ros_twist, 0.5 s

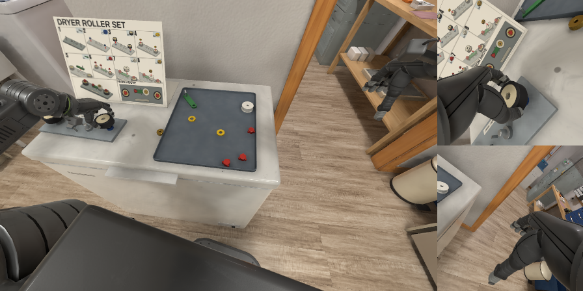R 498 -211 1092, 0 0 -100, 100 0 0, 81, tips 13 -10 103, 18 89 104, 3 89 105, -11 90 102, -24 88 86. L 384 533 909, 1 17 -99, -100 3 0, 50, tips 13 -19 104, 19 -81 105, 5 -82 105, -9 -36 47, -18 -35 43. Base. Camera 123 23 1318, 56 18 -81, 30 -95 0

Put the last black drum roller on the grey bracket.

right_twist: {linear: {x: 0.000, y: 0.000, z: 0.000}, angular: {x: 0.00, y: 0.00, z: 0.00}}
right_gripper: {position: 0.081}
right_thumb: {thumb_x: 0.000, thumb_y: 0.000, thumb_z: 0.000}
right_index: {index_x: 0.000, index_y: 0.000, index_z: 0.000}
right_middle: {middle_x: 0.000, middle_y: 0.000, middle_z: 0.000}
right_ring: {ring_x: 0.000, ring_y: 0.000, ring_z: 0.000}
right_little: {little_x: 0.000, little_y: 0.000, little_z: 0.000}
left_twist: {linear: {x: -0.001, y: 0.000, z: -0.023}, angular: {x: 0.00, y: 0.00, z: 0.00}}
left_gripper: {position: 0.035}
left_thumb: {thumb_x: 0.000, thumb_y: 0.000, thumb_z: 0.000}
left_index: {index_x: 0.000, index_y: 0.000, index_z: 0.000}
left_middle: {middle_x: 0.000, middle_y: 0.000, middle_z: 0.000}
left_ring: {ring_x: 0.000, ring_y: 0.000, ring_z: 0.000}
left_little: {little_x: 0.000, little_y: 0.000, little_z: 0.000}
cmd_vel: {linear: {x: 0.000, y: 0.000}, angular: {z: 0.000}}
